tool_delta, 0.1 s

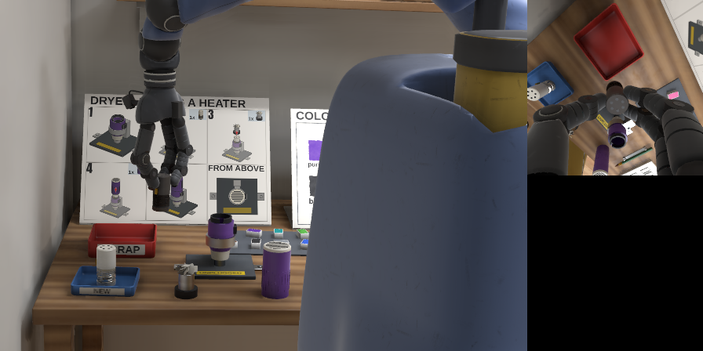R -182 423 1650, 2 100 1, 55 -2 83, 21, tips 0 -23 175, 15 21 177, -15 22 177. Camera 584, 1 24 97, 100 -4 0

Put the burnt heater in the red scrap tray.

R552493523499500524485t500523490i500484494m500480493
